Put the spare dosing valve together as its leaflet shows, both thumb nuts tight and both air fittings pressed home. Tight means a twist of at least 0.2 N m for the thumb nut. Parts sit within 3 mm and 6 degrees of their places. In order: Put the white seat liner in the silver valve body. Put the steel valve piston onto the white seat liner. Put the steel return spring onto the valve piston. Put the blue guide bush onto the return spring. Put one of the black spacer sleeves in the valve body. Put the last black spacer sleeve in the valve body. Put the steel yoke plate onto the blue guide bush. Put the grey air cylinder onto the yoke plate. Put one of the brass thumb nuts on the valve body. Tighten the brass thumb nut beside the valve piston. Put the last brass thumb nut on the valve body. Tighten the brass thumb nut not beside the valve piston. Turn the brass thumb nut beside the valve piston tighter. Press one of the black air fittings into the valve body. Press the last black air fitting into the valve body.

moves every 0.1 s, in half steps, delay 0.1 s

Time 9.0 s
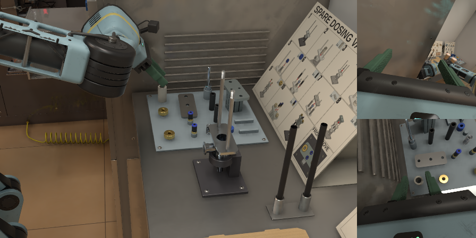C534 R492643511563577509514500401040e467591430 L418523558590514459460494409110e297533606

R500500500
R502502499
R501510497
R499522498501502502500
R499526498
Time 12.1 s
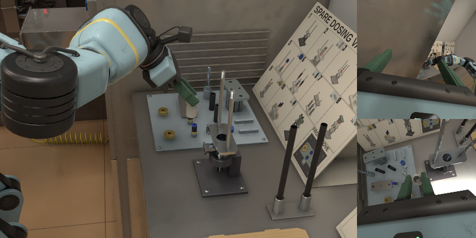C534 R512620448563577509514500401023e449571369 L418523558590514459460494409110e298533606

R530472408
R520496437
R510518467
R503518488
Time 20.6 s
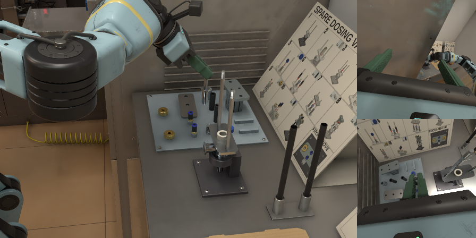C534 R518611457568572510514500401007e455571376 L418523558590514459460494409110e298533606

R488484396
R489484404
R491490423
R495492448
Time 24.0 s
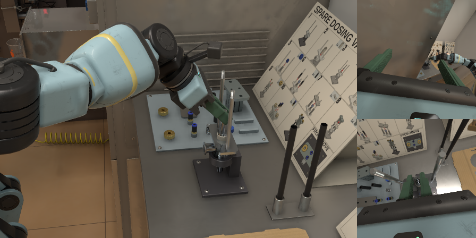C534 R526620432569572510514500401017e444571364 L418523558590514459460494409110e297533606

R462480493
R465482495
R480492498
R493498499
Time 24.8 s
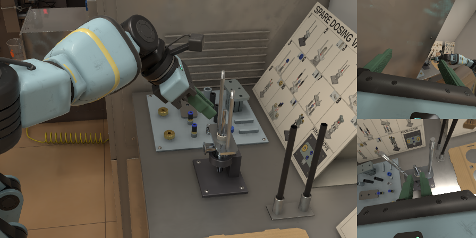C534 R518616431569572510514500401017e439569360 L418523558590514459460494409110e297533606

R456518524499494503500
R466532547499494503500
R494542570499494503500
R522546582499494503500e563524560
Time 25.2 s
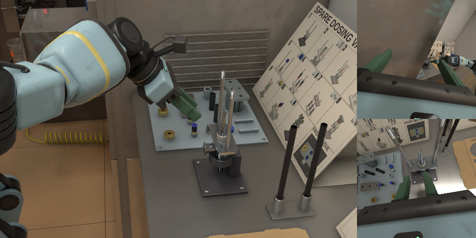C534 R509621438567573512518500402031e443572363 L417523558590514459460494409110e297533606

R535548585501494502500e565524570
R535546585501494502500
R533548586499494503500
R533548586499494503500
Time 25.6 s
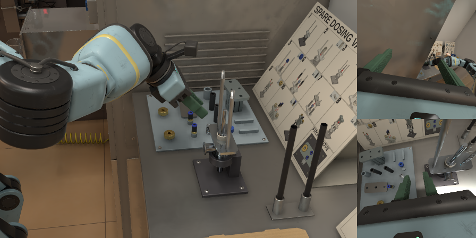C534 R517631456565575515523500403031e456578379 L418523558590514459460494409110e298533606

R531554576501494502500
R524560561501494502500
R514554533
R505544511
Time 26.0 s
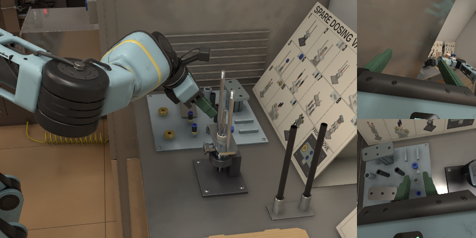C534 R523643472563576517527500404031e461585392 L418523558590514459460494409110e297533606

R500524500e500504504
hold
hold
hold
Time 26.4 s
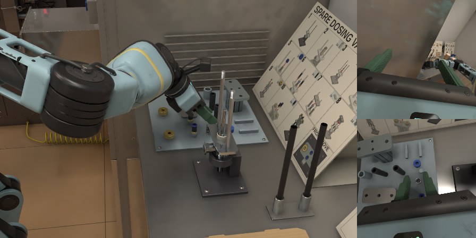C534 R523647472563576518527500404031e461586393 L418523558590514459460494409110e297533606

R499512498
R499522498500498500500
R500528500
R500526500
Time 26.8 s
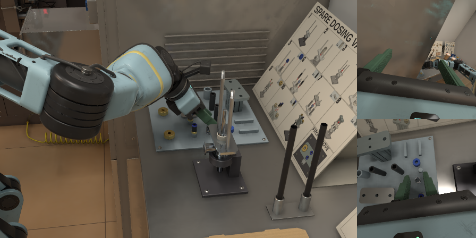C534 R523651472563576518527500404031e461588393 L418523558590514459460494409110e297533606

R500526500
R500522500
R500514500
hold
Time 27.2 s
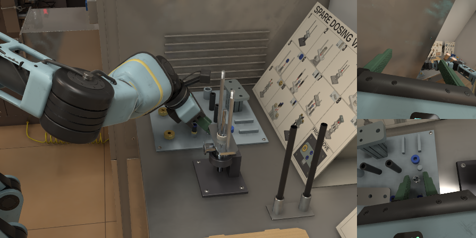C534 R523656472563576518527500404031e461590394 L418523558590514459460494409110e297533606

hold
R500500500500500500469
hold
hold
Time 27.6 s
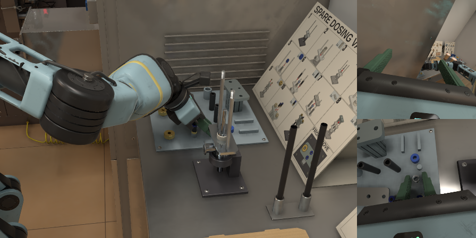C534 R523656472563576518527500404015e461590394 L418523558590514459460494409110e297533606

hold
hold
hold
R498482496
R495462489500502500500
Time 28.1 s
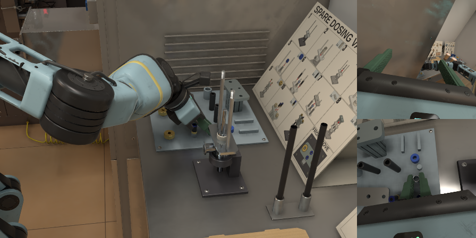C534 R523655472563576518528500404014e461590394 L418523558590514459460494409110e297533606

R488446468500504500500
R481440447500504500500
R478434435500504500500e477456436
R475432432500506500500
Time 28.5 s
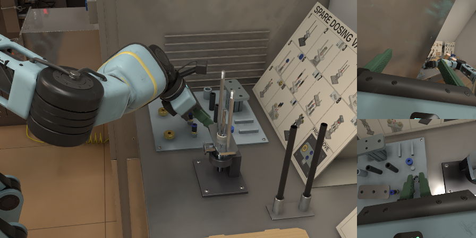C534 R519642462564576516525500403014e457583383 L418523558590514459460494409110e298533606

R475430432500506500500
R475432432499506503500
R476430430499506503500
R476430430500506500500
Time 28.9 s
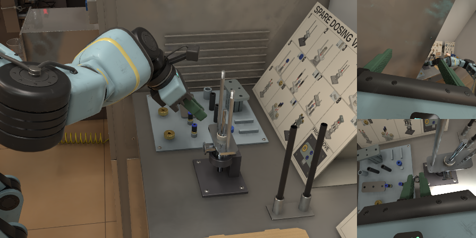C534 R514627447564576513520500402014e448574369 L418523558590514459460494409110e298533606

R476428430500506500500
R485432435500506500500
R512442447500506500500
R539458465
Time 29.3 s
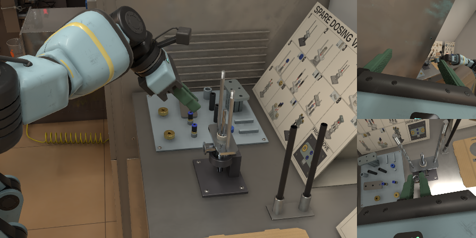C534 R511612433565576511516500401014e439568360 L417523558590514459460494409110e298533606

R550476485498502501500
R543494499500502500500
R524500505
R507500501e503494503
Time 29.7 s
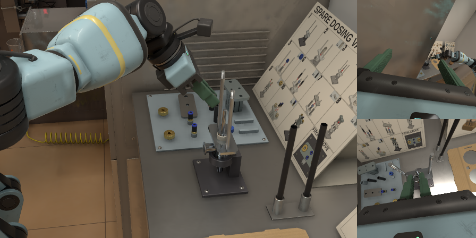C534 R520610431564576510515500401014e441568362 L418523558590514459460494409110e298533606

hold
hold
R517502504
R534502507
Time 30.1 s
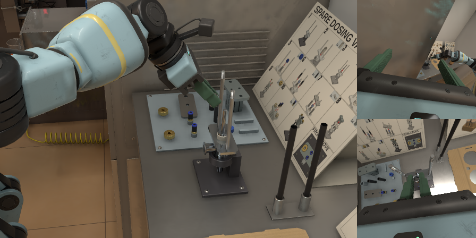C534 R521609431565576510515500401014e442568362 L418523558590514459460494409110e297533606

R531506506498502501500
R519512503
R509514500
R502516499
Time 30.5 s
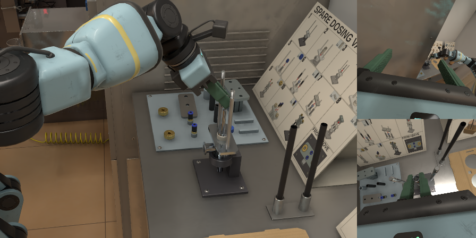C534 R526611432564576509514500401014e445569365 L418523558590514459460494409110e297533606

R500520500
R500528500
R500544500
R499556498
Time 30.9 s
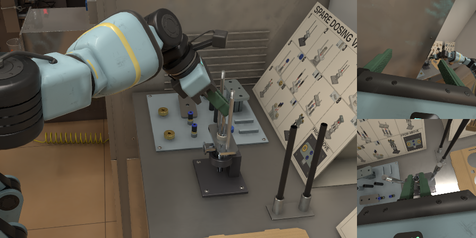C534 R526618432564576509514499401014e445571365 L418523558590514459460494409110e297533606

R500550500
R500534500
R498518501
R500506500
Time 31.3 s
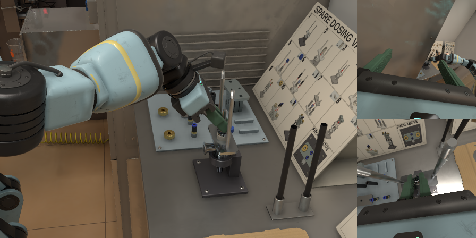C534 R526626432564576509514500401014e445573366 L418523558590514459460494409110e297533606

hold
hold
R500500500500500500510
R500500500500500500509
hold
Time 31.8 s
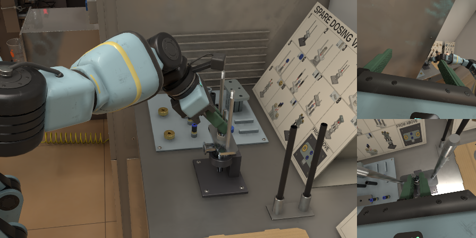C534 R526626432564576509514500401022e445573366 L418523558590514459460494409110e297533606

hold
R497498499
R481492497
R467484495
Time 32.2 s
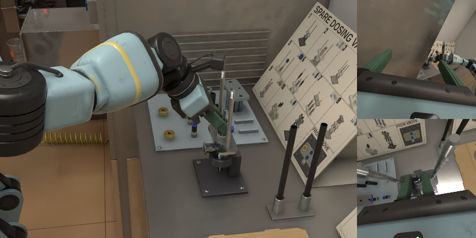C534 R525626432564576509514500401023e445573365 L418523558590514459460494409110e297533606

R463482494
R465484495
R480490498
hold
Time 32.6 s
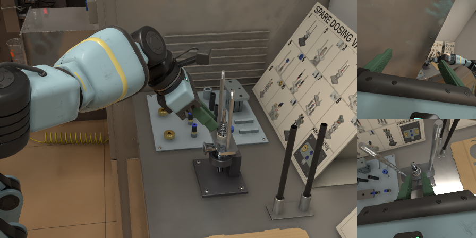C534 R518622431565576509514500401023e441571362 L418523558590514459460494409110e297533606

R500500500
R500500500
R496498500500500500515
R484484498500498500500
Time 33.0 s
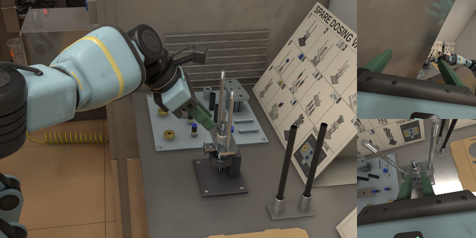C534 R517622431564576509514500401031e441571362 L418523558590514459460494409110e297533606

R467468495
R445448493502498499500
R433438496501496497500
R450456515499494498500
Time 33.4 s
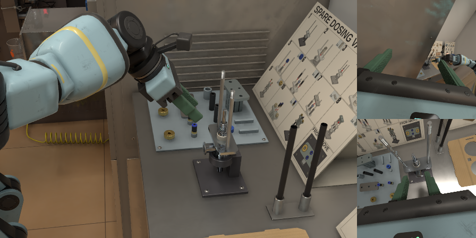C534 R507612430565575511516500401038e434568356 L418523558590514459460494409110e297533606

R481488541500494500500
R517526560500494500500e552508539
R547556567e567518554
R559566570499496498500
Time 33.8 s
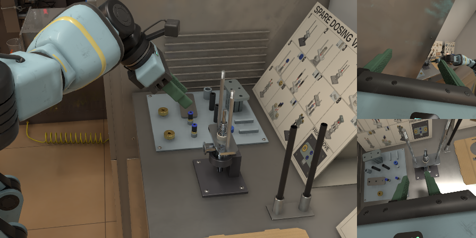C534 R509616441565575513520500402038e443570363 L418523558590515459460494409110e298533606

R556566569501496497500
R556568569502494499500
R559568570
R559568570499496498500
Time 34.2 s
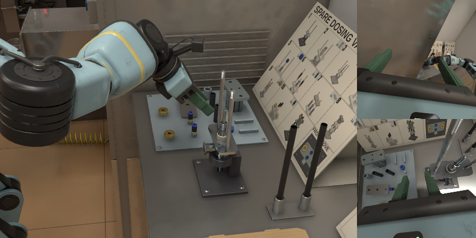C534 R521630457565575515523500403038e455577378 L418523558590514459460494409110e297533606

R556568569499496498500
R555568567501496497500e532534580
R553564562501496497500
R537554545
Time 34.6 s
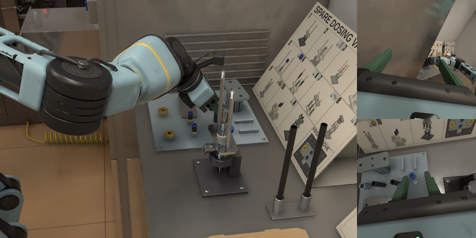C534 R533644471565574517526499403038e463585395 L418523558590514459460494409110e297533606

R519546524500498500500
R508524508
hold
hold
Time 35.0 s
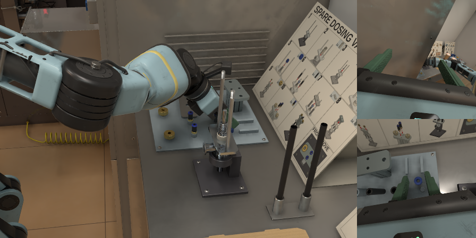C534 R536650474565574518527499404038e463588400 L418523558590514459460494409110e297533606

hold
R503514501502500499500
R503528501
R500532500
R500526500
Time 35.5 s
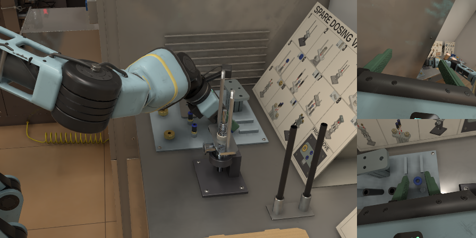C534 R536654474565574518527500404038e463591401 L418523558590514459460494409110e297533606

hold
R498506501
hold
hold
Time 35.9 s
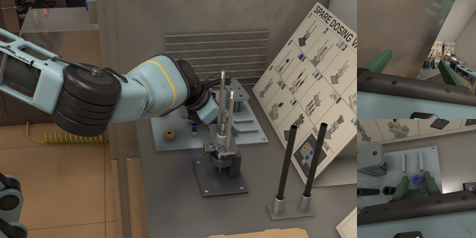C534 R536657475565573518527500404038e463592402 L418523558590514459460494409110e297533606

R500500500500500500462
hold
hold
hold
hold
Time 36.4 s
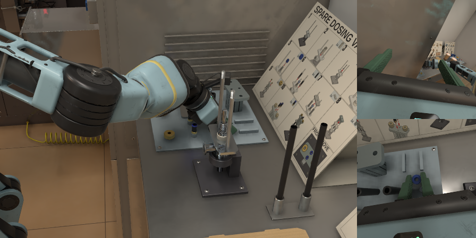C534 R536657475565573518527500404020e463592402 L418523558590514459460494409110e297533606

hold
R500480500
R498456496
R489434485e502462469
R476428469501502502500e496456451
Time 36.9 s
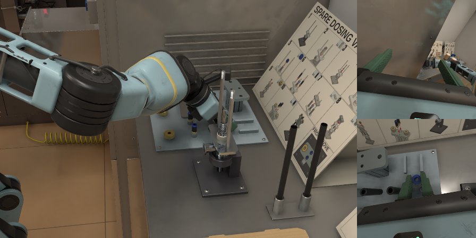C534 R536651474566573518527500404020e463588398 L418523558590514459460494409110e297533606

R461430449501504502500
R447438434500504500500
R442442427500504500500
R442446427499506503500
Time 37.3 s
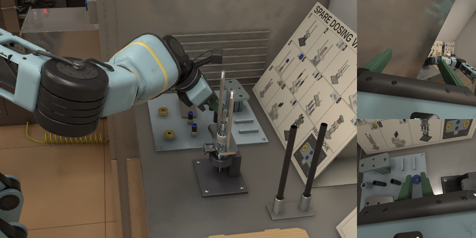C534 R526636462566573517525500403020e457580382 L418523558590514459460494409110e298533606

R442446427499506503500
R444444426500506500500
R444444426500506500500
R444444426500506500500
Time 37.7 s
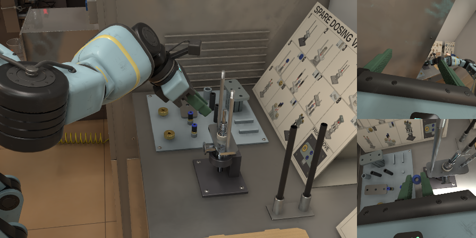C534 R514624446567573514520500402020e446573366 L418523558590514459460494409110e298533606

R452442425499506503500
R472442429501506502500
R521462458500506500500
R568482486e522494516
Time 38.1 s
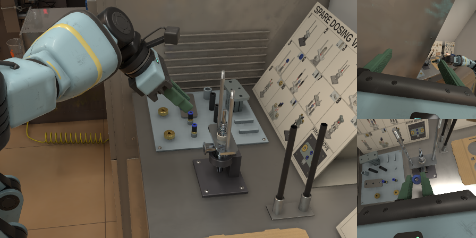C534 R506611431567573511516501401020e435568357 L417523558590514459460494409110e298533606

R576494504
R557496506500502500500
R525500502
R506500499
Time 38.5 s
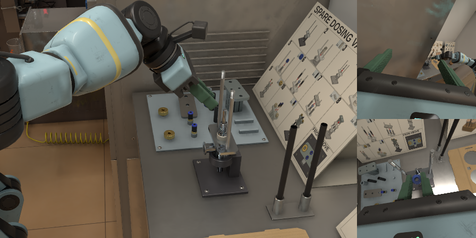C534 R520610432567574510514500401020e441568361 L418523558590514459460494409110e298533606

hold
hold
R519502503
R534502507
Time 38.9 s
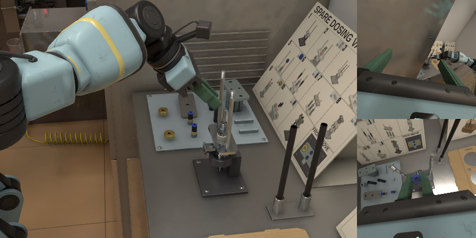C534 R520610431567574510514500401020e442568362 L418523558590514459460494409110e298533606

R531508506
R519512503
R507514501
R502516499
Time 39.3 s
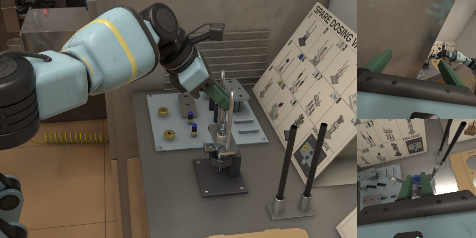C534 R526612433567574510514500401020e444569364 L418523558590514459460494409110e298533606

R500524500
R500532500
R500534500
R500530500
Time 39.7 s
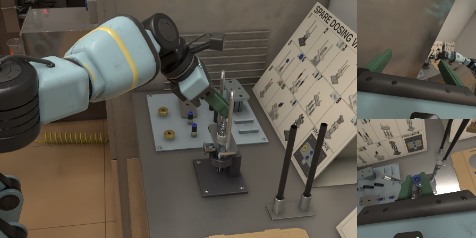C534 R526618432567574510514500401020e444571365 L418523558590514459460494409110e298533606

R500518500
R500506500
hold
hold
R500500500500500500510
